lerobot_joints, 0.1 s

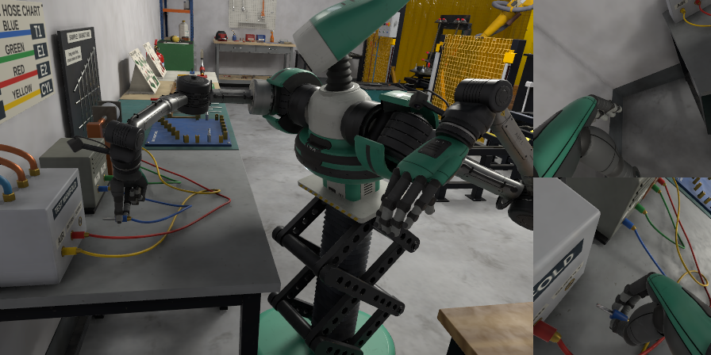R joints 106 20 -100 68 86 -101 160, 608 -126 60, 18 24 -95, -34 -90 -29, 10, tips 17 33 125, 25 58 126, 6 58 125, -10 43 56, -22 42 51. L joints 134 132 -75 143 102 -95 12, 261 402 232, 0 0 -100, -100 0 0, 96, tips 15 12 123, 21 -106 124, 4 -106 125, -13 -107 122, -28 -104 102. Torso joints 181. Base. Camera 775 761 520, -51 -78 -38, -85 53 5
{"right_j1.pos": 106.2, "right_j2.pos": 20.0, "right_j3.pos": -100.1, "right_j4.pos": 68.2, "right_j5.pos": 85.8, "right_j6.pos": -101.1, "right_j7.pos": 159.8, "right_grip.pos": 10, "right_thumb_x.pos": 16.8, "right_thumb_y.pos": 33.2, "right_thumb_z.pos": 124.6, "right_index_x.pos": 24.7, "right_index_y.pos": 57.6, "right_index_z.pos": 125.5, "right_middle_x.pos": 6.2, "right_middle_y.pos": 58.2, "right_middle_z.pos": 124.7, "right_ring_x.pos": -9.7, "right_ring_y.pos": 43.3, "right_ring_z.pos": 55.6, "right_little_x.pos": -22.1, "right_little_y.pos": 42.0, "right_little_z.pos": 50.5, "left_j1.pos": 134.4, "left_j2.pos": 132.1, "left_j3.pos": -74.5, "left_j4.pos": 143.4, "left_j5.pos": 101.5, "left_j6.pos": -94.9, "left_j7.pos": 12.2, "left_grip.pos": 100, "left_thumb_x.pos": 15.0, "left_thumb_y.pos": 12.0, "left_thumb_z.pos": 123.1, "left_index_x.pos": 21.1, "left_index_y.pos": -105.7, "left_index_z.pos": 124.2, "left_middle_x.pos": 4.0, "left_middle_y.pos": -106.2, "left_middle_z.pos": 125.3, "left_ring_x.pos": -12.6, "left_ring_y.pos": -106.9, "left_ring_z.pos": 121.5, "left_little_x.pos": -28.1, "left_little_y.pos": -104.4, "left_little_z.pos": 102.2, "t1.pos": 180.9, "forward.pos": 0.0, "left.pos": 0.0, "turn_left.pos": 0.0}

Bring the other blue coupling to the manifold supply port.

{"right_j1.pos": 105.3, "right_j2.pos": 19.8, "right_j3.pos": -99.6, "right_j4.pos": 65.7, "right_j5.pos": 86.3, "right_j6.pos": -100.9, "right_j7.pos": 161.4, "right_grip.pos": 0, "right_thumb_x.pos": 22.3, "right_thumb_y.pos": 65.3, "right_thumb_z.pos": 110.4, "right_index_x.pos": 20.7, "right_index_y.pos": 41.8, "right_index_z.pos": 119.1, "right_middle_x.pos": 5.0, "right_middle_y.pos": 42.6, "right_middle_z.pos": 116.1, "right_ring_x.pos": -9.8, "right_ring_y.pos": 42.6, "right_ring_z.pos": 56.0, "right_little_x.pos": -21.8, "right_little_y.pos": 42.1, "right_little_z.pos": 50.4, "left_j1.pos": 134.4, "left_j2.pos": 132.1, "left_j3.pos": -74.6, "left_j4.pos": 143.3, "left_j5.pos": 101.5, "left_j6.pos": -94.9, "left_j7.pos": 12.2, "left_grip.pos": 100, "left_thumb_x.pos": 15.0, "left_thumb_y.pos": 12.0, "left_thumb_z.pos": 123.1, "left_index_x.pos": 21.1, "left_index_y.pos": -105.6, "left_index_z.pos": 124.2, "left_middle_x.pos": 4.0, "left_middle_y.pos": -106.2, "left_middle_z.pos": 125.3, "left_ring_x.pos": -12.6, "left_ring_y.pos": -106.9, "left_ring_z.pos": 121.5, "left_little_x.pos": -28.1, "left_little_y.pos": -104.4, "left_little_z.pos": 102.2, "t1.pos": 181.0, "forward.pos": 0.0, "left.pos": 0.0, "turn_left.pos": 0.0}
